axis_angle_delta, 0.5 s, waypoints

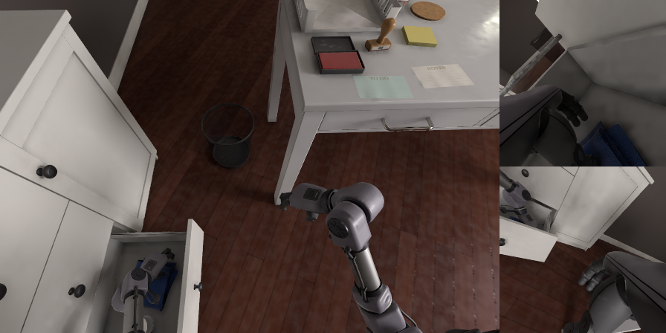R 355 -223 487, 0 0 -100, 76 64 0, 60, tips 15 9 125, 24 84 125, 5 84 125, -11 40 66, -27 37 60. L 410 277 133, 5 0 -100, -77 63 -4, 53, tips 15 -11 124, 23 -79 125, 5 -79 125, -11 -40 66, -27 -37 60. Base. Head -20 62. Camera 220 -22 1145, 44 -16 -88, -34 -94 0

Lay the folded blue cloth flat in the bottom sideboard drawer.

right position: 0.0 0.0 0.0; gripper: 6.0; thumb: 0.0 0.0 0.0; index: 0.0 0.1 0.0; middle: 0.0 0.1 -0.1; ring: 0.0 0.0 0.0; little: 0.0 0.0 0.0
left position: -0.5 0.4 -0.2; rotation: 0.67 0.74 -0.01 2.2; gripper: 4.0; thumb: 0.0 -0.9 0.0; index: 0.0 0.6 0.0; middle: 0.0 0.6 0.0; ring: 0.0 0.0 0.1; little: 0.0 0.0 0.1
base: 0.0 0.0 0.0
